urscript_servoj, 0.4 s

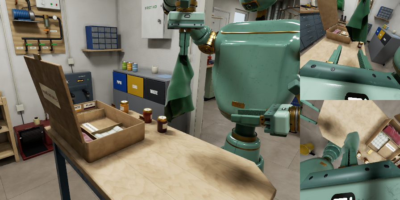R joints 129 15 -109 74 156 -105 39, 511 -64 403, 5 5 -100, 75 -67 0, 2. L joints 34 32 -17 89 136 -89 -41, 504 144 235, 10 -98 -19, -99 -10 0, 50. Torso joints 389. Base. Camera 1045 343 438, -65 -70 -30, -73 68 1
servoj([2.2434, 0.2547, -1.9073, 1.2991, 2.7238, -1.8249, 0.6793]) # right
rq_move(251) # right
servoj([0.5896, 0.5500, -0.2883, 1.5485, 2.3781, -1.5613, -0.7094]) # left
rq_move(140) # left
set_torso([0.389])
set_base([0.000, 0.000, 0.0000])

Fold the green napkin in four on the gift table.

servoj([2.2792, 0.2546, -1.9491, 1.3378, 2.7262, -1.7855, 0.9539]) # right
rq_move(255) # right
servoj([0.5368, 0.5704, -0.2622, 1.6761, 2.3059, -1.4666, -0.6539]) # left
